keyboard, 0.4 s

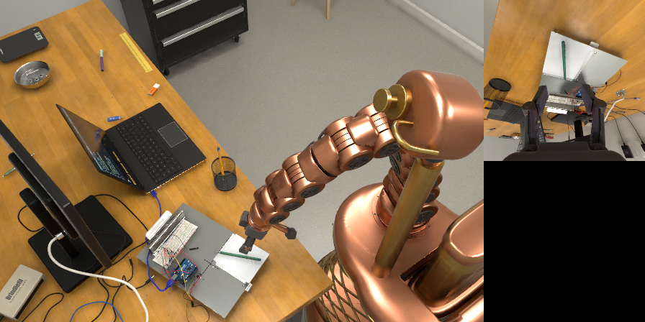R -55 1195 607, -32 95 7, -22 0 -98, 60. Camera 1356, -5 80 59, 100 6 0

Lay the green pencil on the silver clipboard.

> d5 r19 s1
